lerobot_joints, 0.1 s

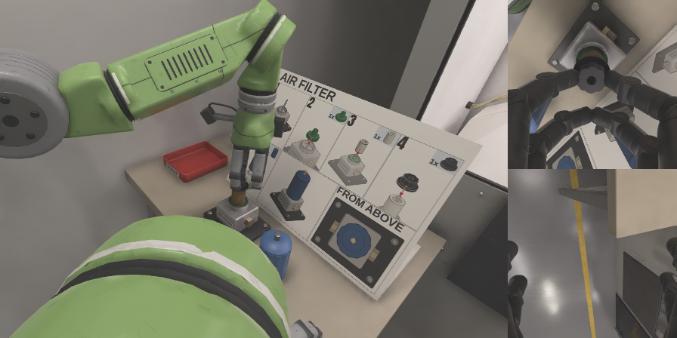R joints -13 -48 76 84 143 113 143, 442 -118 997, 34 8 -94, 92 21 34, 126, tips 18 -74 147, 18 74 147, -18 74 147, -18 -74 147. L joints 1 5 61 42 127 139 0, 566 206 1002, 0 0 -100, 59 81 0, 19, tips 18 17 146, 18 -19 146, -18 -6 141, -18 5 141. Torso joints 808. Base. Camera 360 -178 1338, 40 71 -58, 90 -43 8
{"right_j1.pos": -12.5, "right_j2.pos": -48.0, "right_j3.pos": 76.2, "right_j4.pos": 84.4, "right_j5.pos": 143.0, "right_j6.pos": 112.9, "right_j7.pos": 142.7, "right_grip.pos": 100, "right_thumb_x.pos": 18.4, "right_thumb_y.pos": -73.9, "right_thumb_z.pos": 146.7, "right_index_x.pos": 18.4, "right_index_y.pos": 73.7, "right_index_z.pos": 146.7, "right_middle_x.pos": -18.4, "right_middle_y.pos": 73.7, "right_middle_z.pos": 146.7, "right_ring_x.pos": -18.4, "right_ring_y.pos": -73.7, "right_ring_z.pos": 146.7, "left_j1.pos": 1.1, "left_j2.pos": 5.4, "left_j3.pos": 61.1, "left_j4.pos": 41.9, "left_j5.pos": 126.6, "left_j6.pos": 139.2, "left_j7.pos": -0.3, "left_grip.pos": 15, "left_thumb_x.pos": 18.3, "left_thumb_y.pos": 16.5, "left_thumb_z.pos": 145.9, "left_index_x.pos": 18.4, "left_index_y.pos": -18.8, "left_index_z.pos": 146.2, "left_middle_x.pos": -18.4, "left_middle_y.pos": -5.9, "left_middle_z.pos": 141.4, "left_ring_x.pos": -18.4, "left_ring_y.pos": 5.4, "left_ring_z.pos": 141.3, "t1.pos": 807.8, "forward.pos": 0.0, "left.pos": 0.0, "turn_left.pos": 0.0}

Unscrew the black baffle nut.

{"right_j1.pos": -12.5, "right_j2.pos": -48.0, "right_j3.pos": 76.2, "right_j4.pos": 84.3, "right_j5.pos": 143.1, "right_j6.pos": 112.9, "right_j7.pos": 142.7, "right_grip.pos": 100, "right_thumb_x.pos": 18.4, "right_thumb_y.pos": -73.8, "right_thumb_z.pos": 146.7, "right_index_x.pos": 18.4, "right_index_y.pos": 73.6, "right_index_z.pos": 146.7, "right_middle_x.pos": -18.4, "right_middle_y.pos": 73.6, "right_middle_z.pos": 146.7, "right_ring_x.pos": -18.4, "right_ring_y.pos": -73.6, "right_ring_z.pos": 146.7, "left_j1.pos": 1.9, "left_j2.pos": 7.8, "left_j3.pos": 55.6, "left_j4.pos": 46.7, "left_j5.pos": 123.8, "left_j6.pos": 142.7, "left_j7.pos": 25.0, "left_grip.pos": 4, "left_thumb_x.pos": 18.4, "left_thumb_y.pos": 0.2, "left_thumb_z.pos": 138.9, "left_index_x.pos": 18.4, "left_index_y.pos": 5.5, "left_index_z.pos": 135.8, "left_middle_x.pos": -18.4, "left_middle_y.pos": 3.9, "left_middle_z.pos": 136.8, "left_ring_x.pos": -18.4, "left_ring_y.pos": -4.1, "left_ring_z.pos": 136.1, "t1.pos": 807.9, "forward.pos": -0.1, "left.pos": -0.1, "turn_left.pos": 0.0}
